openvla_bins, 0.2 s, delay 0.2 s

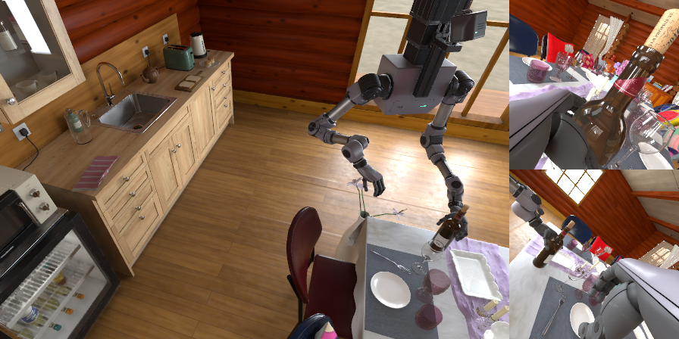R 557 100 1406, 11 88 46, 77 22 -60, 39, tips 15 20 124, 23 74 126, 5 74 125, -13 74 122, -34 75 109. L 961 301 1472, -76 65 -9, -55 -56 62, 82, tips 15 3 124, 25 -92 125, 5 -95 125, -15 -99 122, -38 -96 106. Base. Camera 1368, 0 -74 -67

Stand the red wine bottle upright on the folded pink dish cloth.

128 128 128 128 128 128 105 128 128 128 128 128 128 128 128 128 128 128 128 128 128 128 128 128 128 128 128 128 141 128 124 128 128 131 128 128 131 128 128 130 128 128 130 129 128 128 128
